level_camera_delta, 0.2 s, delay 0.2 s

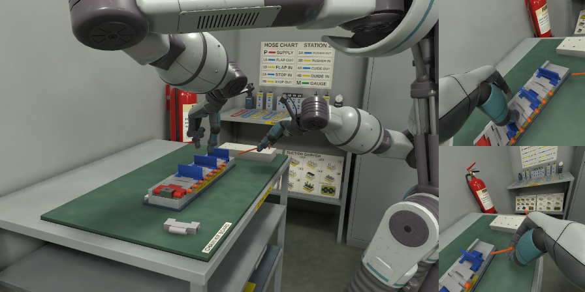R 160 316 1208, -68 72 14, 22 3 97, 0, tips 21 44 153, 24 71 155, 9 56 79. L -45 274 1052, 0 100 4, 72 3 -69, 21, tips 21 -29 153, 22 -87 154, 9 -54 93. Base. Camera 424, 0 25 97, 100 -2 0

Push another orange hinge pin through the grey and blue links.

R492520457494518529500t502508498i501493498m500500500 L487508442498464500499t500500500i500500500m500500499 B500500500
